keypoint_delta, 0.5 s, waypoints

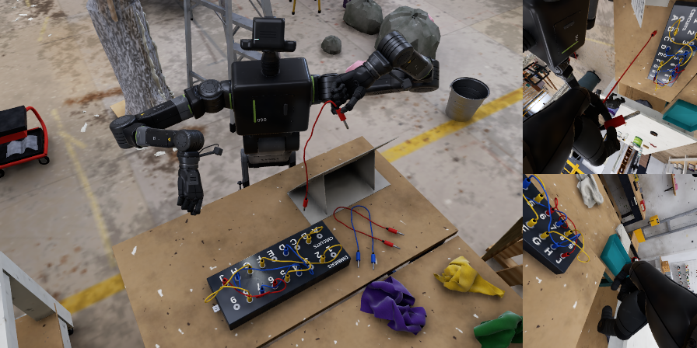R -264 1030 716, -39 91 -18, 41 0 -91, 17, tips 17 25 107, 17 70 108, 6 43 75, -10 40 67, -22 39 60. L 191 724 812, -55 29 -78, 48 -66 -58, 4, tips 18 -33 107, 18 -58 108, 6 -46 62, -10 -43 56, -22 -42 51. Base. Camera 1365, -2 77 64, 100 3 0

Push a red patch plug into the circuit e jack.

R499500500499500504503500496t500500500i500500500m500500500r500500500l500501500 L383514512472527532480518532t501485492i503516490m500500500r500500500l501501501
